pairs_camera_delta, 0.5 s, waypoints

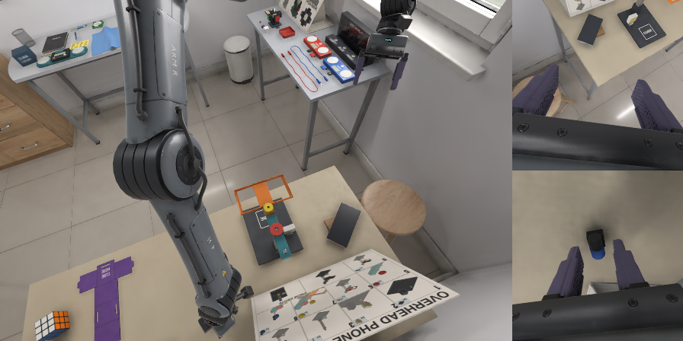R -114 433 663, -14 67 73, 65 62 -44, 40. L 350 -259 677, -17 95 26, -94 -23 25, 94. Base. Camera 818, -10 -51 -86

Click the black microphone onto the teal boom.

R: position x=+0 y=+14 z=+20 rotation rx=+0.0 ry=+0.0 rz=+0.0 | L: position x=+0 y=+0 z=+0 | base forward=+0 left=+0 turn_left=+0.0
